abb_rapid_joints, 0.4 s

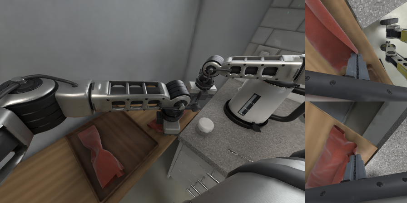R joints 96 77 -111 110 -94 69 -125, 398 -356 43, 9 6 -99, -36 -93 -9, 1. L joints 85 -18 -100 82 -99 82 -11, 318 -170 41, 10 0 -99, -92 37 -10, 2. Torso joints 479. Base. Head -22 45. Camera 115 -31 445, 66 -27 -71, -38 -93 0
T_ROB_R: MoveAbsJ [95.7,76.6,-110.7,110.1,-93.8,69.1,-125.0], vmax, fine, tool0;
T_ROB_R: g_MoveTo 1.4;
T_ROB_L: MoveAbsJ [85.4,-17.7,-100.3,81.8,-99.0,81.8,-10.7], vmax, fine, tool0;
T_ROB_L: g_MoveTo 1.9;
Set_torso [479.0];
Set_base [0.0,0.0,0.0];
Set_head [-22.0,45.0];

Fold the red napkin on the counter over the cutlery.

T_ROB_R: MoveAbsJ [94.3,76.3,-111.3,109.8,-94.8,68.2,-124.7], vmax, fine, tool0;
T_ROB_R: g_MoveTo 0.0;
T_ROB_L: MoveAbsJ [83.9,-17.8,-101.0,80.9,-99.3,80.6,-11.1], vmax, fine, tool0;
T_ROB_L: g_MoveTo 2.9;
Set_base [0.1,0.0,0.0];
